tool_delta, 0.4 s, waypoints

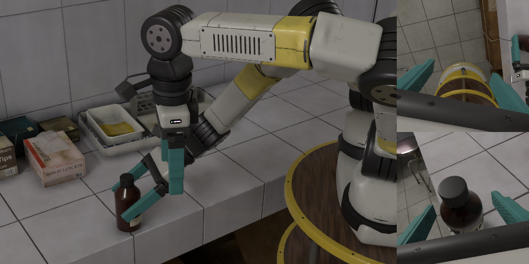R -161 770 1068, -75 60 -26, -33 0 95, 100. L -38 551 863, 0 100 1, -17 -1 99, 100. Camera 841, 1 48 88, 100 -2 0

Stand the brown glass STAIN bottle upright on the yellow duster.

R500499506499500501460 L500500500500500500500
